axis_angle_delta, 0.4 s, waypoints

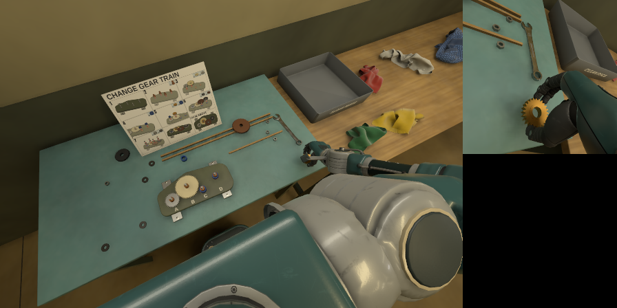R 264 -481 903, 0 0 -100, 87 -49 0, 44, tips 14 16 124, 24 74 126, 7 75 125, -10 41 57, -22 41 52. Base. Camera 107 -34 1615, 40 -19 -90, -43 -90 0

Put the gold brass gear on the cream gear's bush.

position: 2.3 10.1 2.4; rotation: -0.01 -0.23 0.97 5.1; gripper: 2.9; thumb: 0.3 2.2 -0.5; index: -0.1 -1.3 -0.2; middle: 0.0 -0.9 -0.2; ring: -0.1 0.1 -0.1; little: 0.0 0.0 0.0
base: 0.0 0.0 0.0
